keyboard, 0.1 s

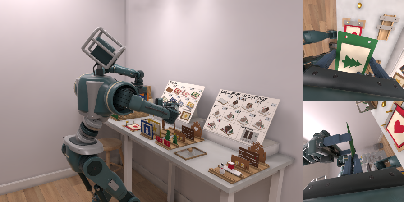R -31 384 1742, -97 0 23, 0 100 0, 5. L -86 379 1779, 1 100 0, 88 -1 47, 99. Base. Camera 574, 1 20 98, 100 -3 0

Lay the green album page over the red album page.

R> z22 L> x5
